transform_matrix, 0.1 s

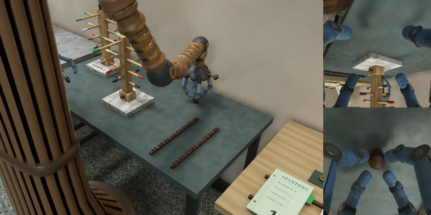R 680 -287 811, 0 0 -100, -58 81 0, 41, tips 0 -32 178, 30 0 177, 0 29 177, -29 0 177. L 333 323 881, 24 -49 -84, 37 84 -39, 120, tips 0 70 179, 70 0 179, 0 -70 179, -69 0 179. Camera -573 -856 1657, 70 44 -56, 53 -84 1
right matrix: -0.812 -0.584 0.000 0.680 -0.584 0.812 0.000 -0.287 0.000 0.001 -1.000 0.811; gripper: 0.041; thumb: 0.000 -0.032 0.178; index: 0.030 0.000 0.177; middle: 0.000 0.029 0.177; ring: -0.029 0.000 0.177
left matrix: -0.896 0.374 0.239 0.333 0.221 0.843 -0.490 0.323 -0.384 -0.386 -0.839 0.881; gripper: 0.120; thumb: 0.000 0.070 0.179; index: 0.070 0.000 0.179; middle: 0.000 -0.070 0.179; ring: -0.069 0.000 0.179

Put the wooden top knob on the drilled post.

right matrix: -0.812 -0.584 0.002 0.681 -0.584 0.812 0.000 -0.288 -0.002 -0.001 -1.000 0.801; gripper: 0.044; thumb: 0.000 -0.034 0.179; index: 0.034 0.000 0.179; middle: 0.000 0.034 0.179; ring: -0.034 0.000 0.179
left matrix: -0.896 0.374 0.240 0.333 0.221 0.843 -0.490 0.323 -0.385 -0.386 -0.838 0.881; index: 0.069 0.000 0.179; ring: -0.070 0.000 0.179
